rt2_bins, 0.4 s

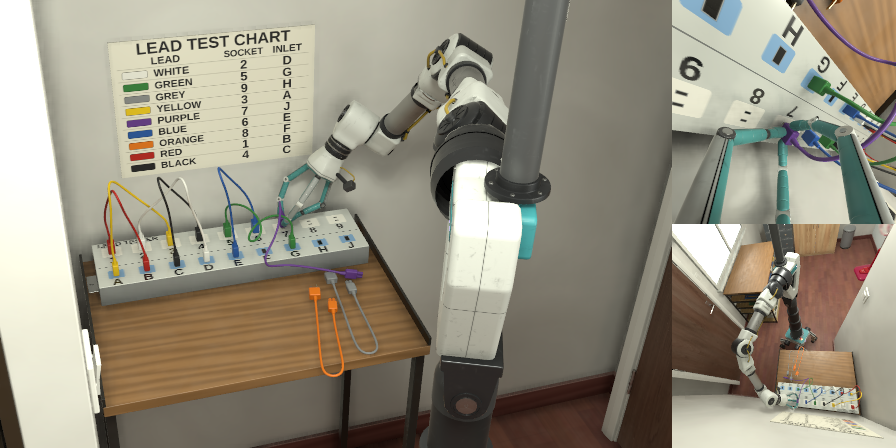R 406 -716 890, 51 19 -84, 75 38 54, 12, tips 0 -3 194, 15 8 198, -16 7 198. Base. Camera 100 1110 2116, 9 -83 -56, -99 -12 3

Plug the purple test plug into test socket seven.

0 128 129 121 128 128 128 227 128 127 129 128 128 128 129 129 127 128 128 128
